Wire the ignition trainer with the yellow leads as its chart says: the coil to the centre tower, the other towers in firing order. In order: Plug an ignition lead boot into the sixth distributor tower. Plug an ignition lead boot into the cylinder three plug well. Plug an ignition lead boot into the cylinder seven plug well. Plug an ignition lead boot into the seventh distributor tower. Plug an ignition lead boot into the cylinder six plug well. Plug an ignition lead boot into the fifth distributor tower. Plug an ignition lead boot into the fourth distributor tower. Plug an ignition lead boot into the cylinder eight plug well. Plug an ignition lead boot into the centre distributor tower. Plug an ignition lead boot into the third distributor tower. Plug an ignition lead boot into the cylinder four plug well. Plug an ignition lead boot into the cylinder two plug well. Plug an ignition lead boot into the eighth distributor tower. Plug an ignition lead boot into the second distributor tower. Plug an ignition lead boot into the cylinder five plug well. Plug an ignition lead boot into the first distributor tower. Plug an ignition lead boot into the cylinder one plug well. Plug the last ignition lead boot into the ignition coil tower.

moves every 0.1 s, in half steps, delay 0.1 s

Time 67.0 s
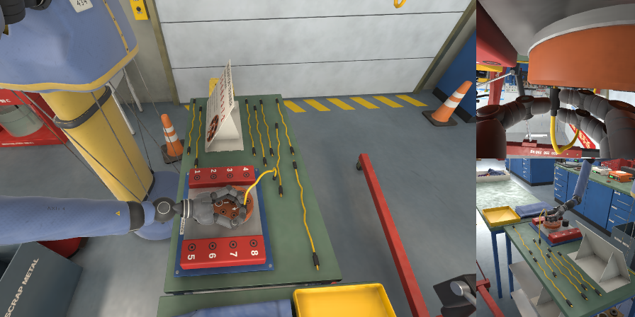C548 R507673346595527518481501598009t500482659i515514661m485513660e372565285

R497522504t500518488m500486492
hold
R497520504
R497510504
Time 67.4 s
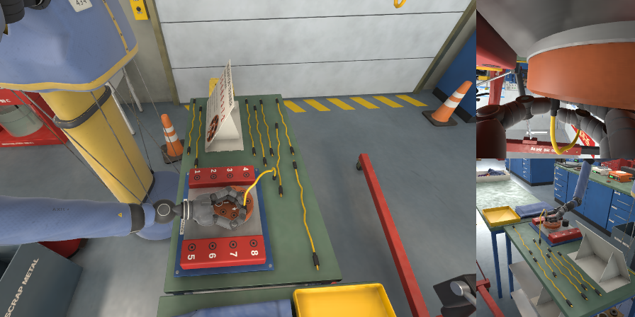C548 R506674346595525518481501598009t500482659i515514660m485513660e374567286

R497500504
R497498504
hold
hold
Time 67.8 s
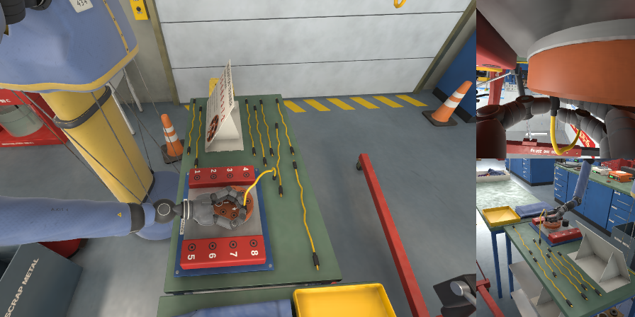C548 R506674346595526518481501598009t500482659i515514661m485513660e373566285

Rt500510495i500492496m500493496
Rt500500499i500499500m500499500
Rt500498500i500502500m500502500
R497498504t500497500i500503500m500503500
Rt500496500i500505500m500505500
Rt500492500i500510500m500509500
Rt500494500i500512500m500509500
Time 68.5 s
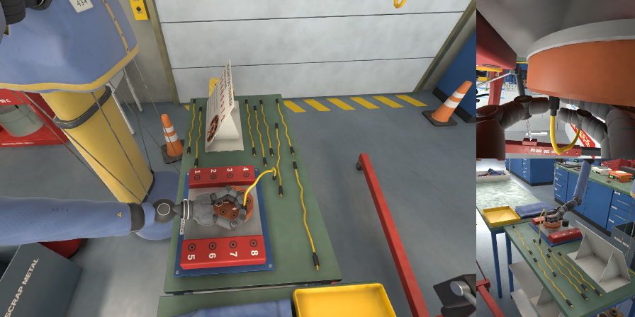C548 R506674346595526518481501598013t500479659i515515660m485516660e373566285

Ri500512500
Ri500509500
Rt500501500
R495494503498498501500t500501500
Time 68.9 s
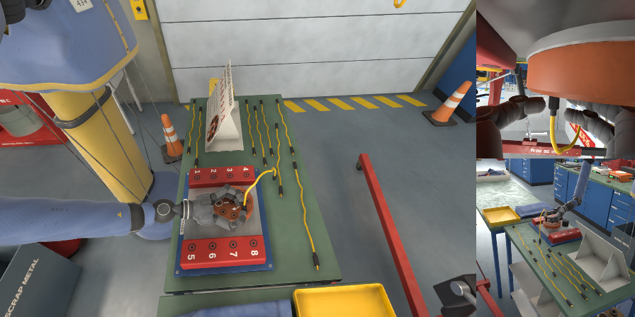C548 R506674346595526518481501598029t500474659i515526660m485524660e373566285

R489488501498496501500
R477474498504494503500i500499501
R462458500510494511500i500496501
R464450514518500527500
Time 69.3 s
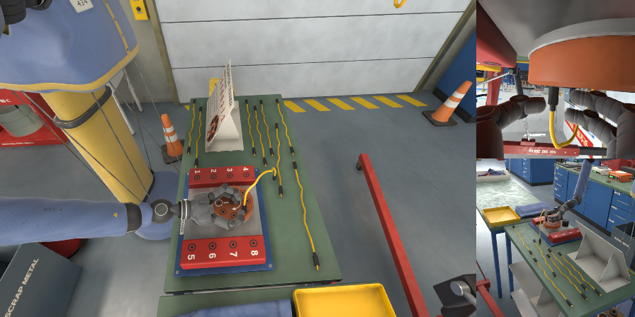C548 R504671346594527521478500598030t500474659i515529660m485524660e370563284

R475452535532508544500i500496500
R487458554538516552500
R500470565537522555500e506458495
R510478571535524554500e538470499
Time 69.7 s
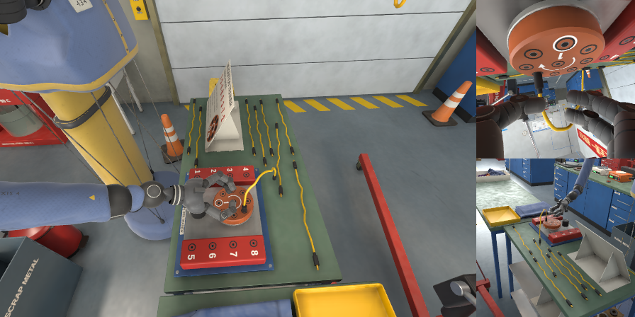C548 R498663353585547523488474596027t500474659i515525660m485524660e360550280

R518486574534524552500e561486505
R529494573530528550500e587500511
R538500575526530547500e614504520
R547502575524532546500
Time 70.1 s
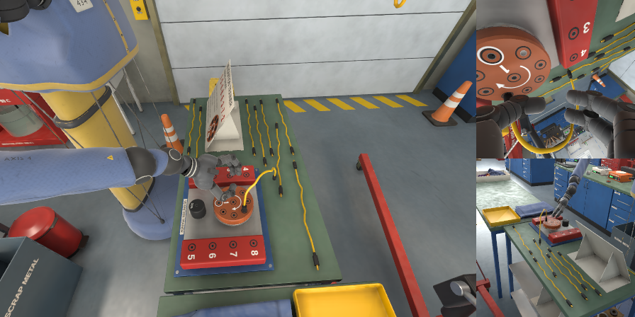C548 R501661368567570524521451585027t500475659i515524660m485525660e372547281

R555506568518538545500
R563510562513540543500
R564510559509542540500e660496566
R565510552503544537500
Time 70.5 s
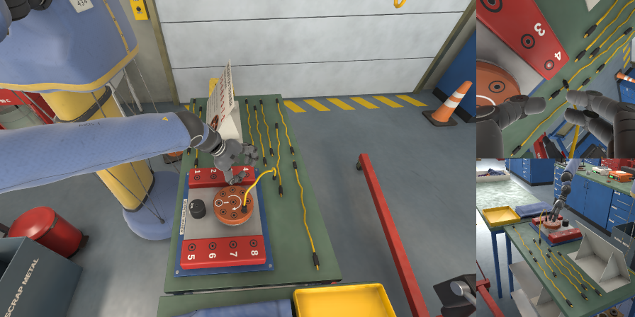C548 R512664382548585520558452566027t500475659i515524660m485525660e402549290

R564512546500546534500
R562516542496548531500
R562516538491552530500
R559518532487554527500e633506614
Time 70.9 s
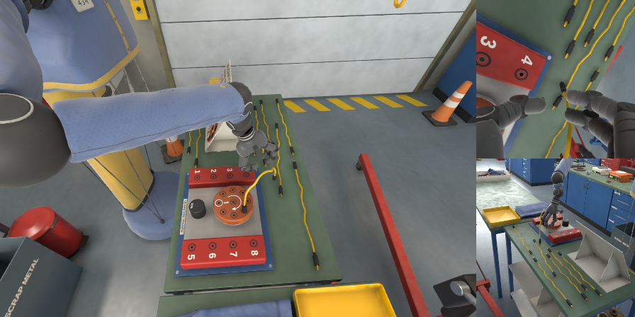C548 R526668391530595509587469539027t500475659i515524660m485525660e433549306

R557520527484556526500e622508619
R550526524482558525500e613518628
R540536520480560522500e603528634
R533540517479558520500e589532634
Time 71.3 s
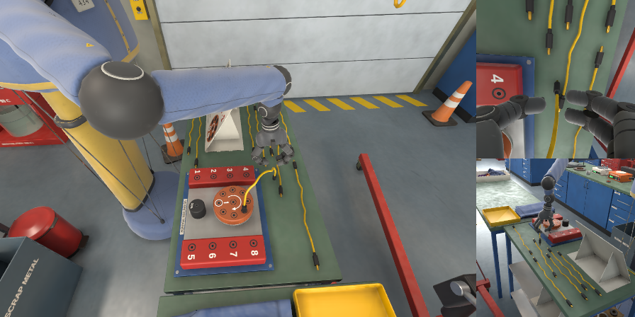C548 R537674396510599491599490501027t500475659i515524660m485525660e459551331

R520542508481546516500e567522612
R505540502487530509500e545508578
R498528496492514502500e524498542
R498512496e514496522
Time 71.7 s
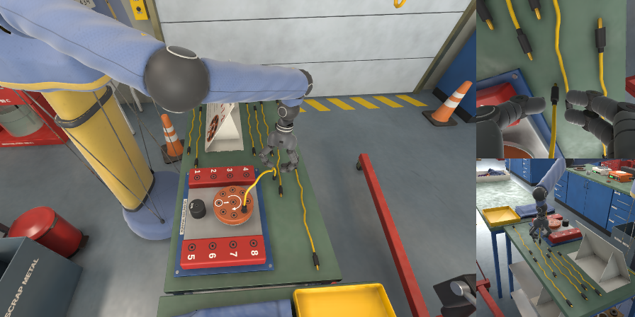C548 R542684397492597479595501468027t500475659i515524660m485525660e472555353

R497502499e509498513
R498498501500500500500e504504507
hold
R499498503
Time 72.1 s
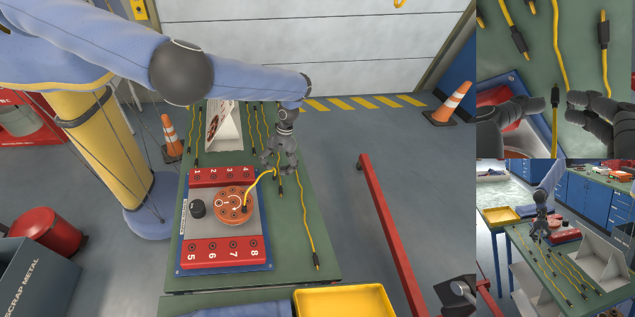C548 R542686396492597478594500466027t500475659i515524660m485525660e474554355

R499500503
R496506497
R494516492
R492524488498498501500
